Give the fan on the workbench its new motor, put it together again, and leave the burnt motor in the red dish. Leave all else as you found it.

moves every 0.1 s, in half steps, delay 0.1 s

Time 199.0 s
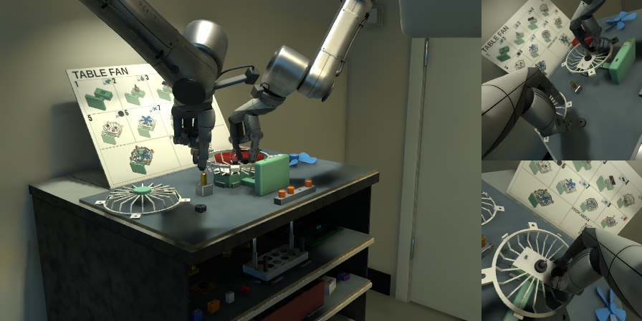C514 R503570537498600498438500578012t515530634i517568635m507548569r489545561e582462546 L481558482500600500533500405017t515473634i516426636m507453580r489457571e439455408

R504502495502620497500
R505504494502612497500e435548447
R505502494502572497500t500501500i499501500m500500502r500500502
R502500494502528497500r500499506
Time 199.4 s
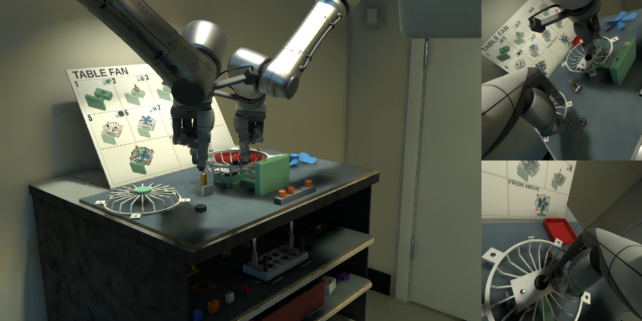C514 R504571537498600499519501598014t515529634i517570635m507548569r489545561e569470537 L481558482500600500533500405017t515473634i516426636m507453580r489457571e439455408

Rt500501501i500501500m500499507
Rm500500505r500499506
Ri500498500m500500509r500499506
Rt501503500i500495500
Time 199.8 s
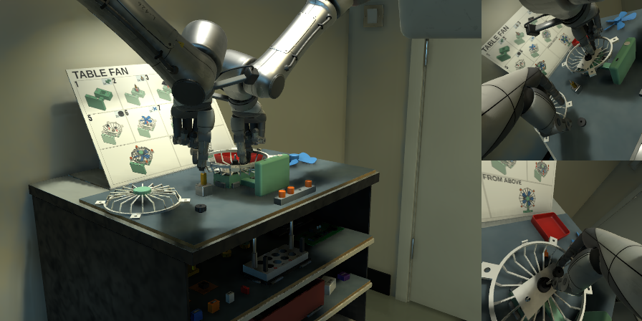C514 R504571536500600500531500595014t515529634i517572636m507547574r489544567e567471535 L481558482500600500533500405017t515473634i516426636m507453580r489457571e439455408

R503498500t501506500i500495500
R503498500500498500500i500494500
Rt500500499i500497500
Rt500507498i501493498m500500499r500501499
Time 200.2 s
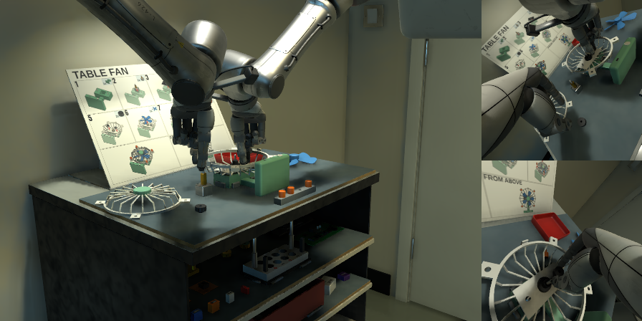C514 R504571536500600500531500595009t516532635i516568636m507547580r489543571e566471535 L481558482500600500533500405017t515473634i516426636m507453580r489457571e439455408

R503498500500492500500t501514496i502486495m500500496r500500497
R502498501500450500500t502520494i503482493r500500497
R502498501500406500500t502519494m500500496r500500497e540466536
R503496500499386502500t502520494i503483494m500500497r500500497
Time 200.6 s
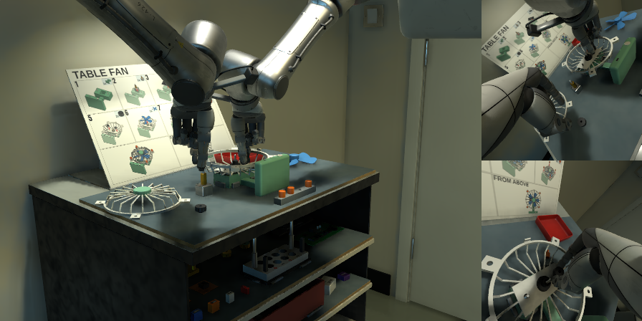C514 R503571537500600500516500599007t516533634i517565635m507547577r489543569e568470537 L481558482500600500533500405017t515473634i516426636m507453580r489457571e439455408

R502496501499380502500t502519494m500500497r500500497e564460545
R502496501499378502500t502519494m500500497r500500497e565466540
R501496498499380502500t502519494m500500497r500501497
R501496498498380503500t502519494m500500497r500501497e565490530
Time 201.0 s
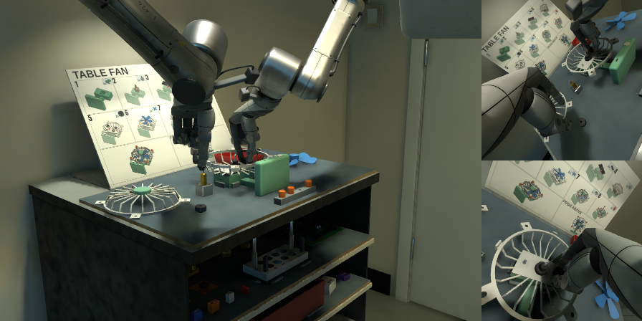C514 R503571536501600501435500576006t516533634i517564635m507547574r489543565e580461545 L481558482500600500533500405017t515473634i516426636m507453580r489457571e439455408

R503496500498386503500t502519494m500500497r500501497
R504498501497428500500t502519494m500500497
R504498501497472500500t502520494m500501497r500501498
Rt502519494
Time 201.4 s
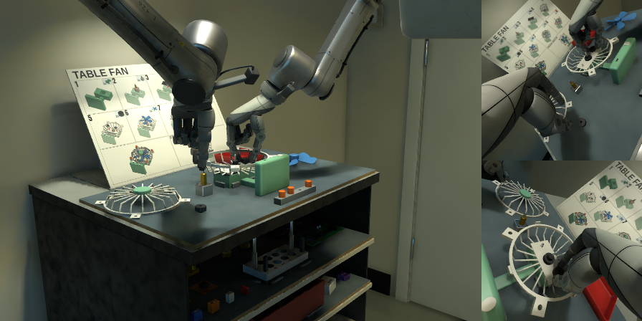C514 R503571536500600501401500513006t516534634i517565635m507547570r489545562e590460550 L481558482500600500533500405017t515473634i516426636m507453580r489457571e439455408

Rt502519494r500502499
Rt501514496i502487496r500501500
Rt500505499i500495499
R503498500500510500500t500499500i500500499r500499501
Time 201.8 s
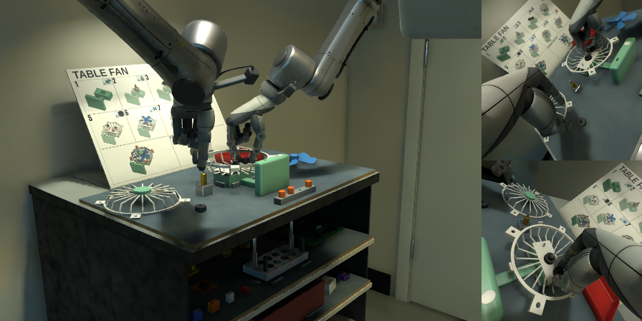C514 R503571536500600500401500510006t516534634i517565635m507548568r489546560e591461550 L481558482500600500533500405017t515473634i516426636m507453580r489457571e439455408

R500498500500550500500i500500499r500499500
R500498500500594500500t500499500i500500499r500499500e455496483
R503494500500616500500i500501500e441504475
R502492497503620500500t500499499i500503500e430514466
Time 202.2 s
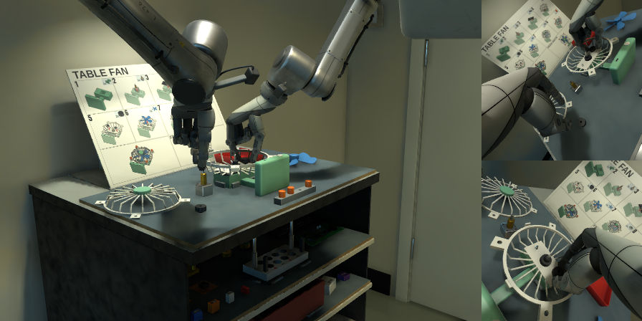C514 R503571537499600499410500544010t515531635i517567635m507548568r489545561e588460549 L481558482500600500533500405017t515473634i516426636m507453580r489457571e439455408

R502494497504620498500t500498499i500504500e422526457
R502498497502622497500t500498499
R502500497502622497500e429546448
R504504495502612497500
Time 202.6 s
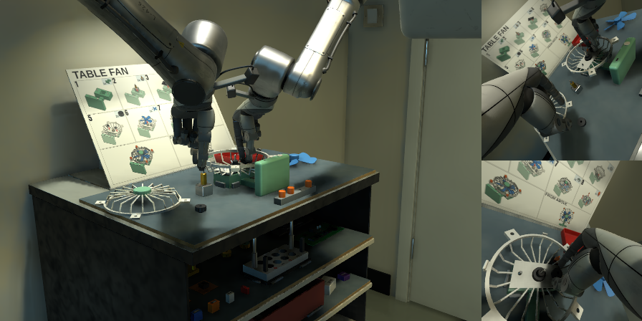C514 R503570537498600499478501598015t515529634i517570635m507548568r489545561e575465542 L481558482500600500533500405017t515473634i516426636m507453580r489457571e439455408

R503502492502572497500m500499503r500499503e452530461
Rt500501501m500499506r500499506e473512479
Ri499501501m500498508r500499506
R503498500501500498500m500498505r500499506
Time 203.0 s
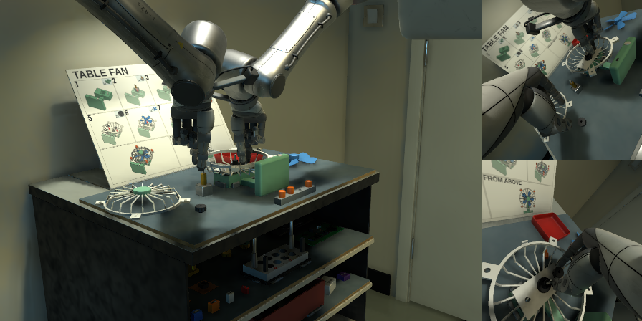C514 R504571536499600500531500595014t515529634i517571635m507547571r489544564e566471535 L481558482500600500533500405017t515473634i516426636m507453580r489457571e439455408

Rm500499504r500499505
Rt500502500i500497500m499501505r500500504
Rt501505500i501494500
Rt501505500i501493500
